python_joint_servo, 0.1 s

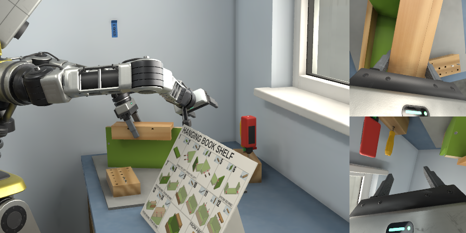R joints 107 66 -124 98 26 -21 49, 617 -351 253, 90 11 -43, -31 85 -43, 80. L joints 91 1 -104 67 -87 53 6, 529 -113 159, 21 -36 -91, -87 -50 -1, 76. Torso joints 433. Base. Camera -759 -1360 613, 75 62 -22, 63 -77 -3
right.servo_j([1.869, 1.158, -2.167, 1.708, 0.451, -0.365, 0.850])
right.gripper.move(0.080)
left.servo_j([1.589, 0.018, -1.811, 1.170, -1.513, 0.931, 0.110])
left.gripper.move(0.076)
torso.move(0.433)
base.move(0.000, 0.000, 0.000)

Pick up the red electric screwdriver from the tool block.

right.servo_j([1.921, 1.102, -2.218, 1.670, 0.582, -0.460, 0.502])
left.servo_j([1.588, 0.018, -1.811, 1.169, -1.513, 0.931, 0.110])
left.gripper.move(0.036)
